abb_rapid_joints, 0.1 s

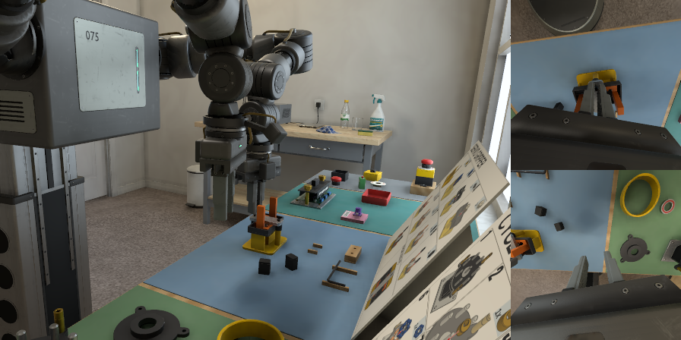R joints 109 19 -113 120 -67 8 2, 440 -138 160, 0 0 -100, 11 -99 0, 30. L joints 96 13 -110 117 -70 -3 162, 422 101 82, 0 0 -100, 50 87 0, 7. Torso joints 736. Base. Camera 654 -676 361, -28 93 -23, 95 30 4
T_ROB_R: MoveAbsJ [109.5,19.3,-112.6,120.3,-67.2,8.2,2.5], vmax, fine, tool0;
T_ROB_R: g_MoveTo 30.1;
T_ROB_L: MoveAbsJ [96.0,13.4,-110.4,116.6,-70.4,-3.0,161.8], vmax, fine, tool0;
T_ROB_L: g_MoveTo 7.4;
Set_torso [735.7];
Set_base [0.0,0.0,0.0];

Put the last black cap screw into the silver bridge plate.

T_ROB_L: MoveAbsJ [95.8,13.4,-110.5,116.4,-70.3,-3.3,161.7], vmax, fine, tool0;
T_ROB_L: g_MoveTo 0.2;
Set_base [0.1,0.0,0.0];
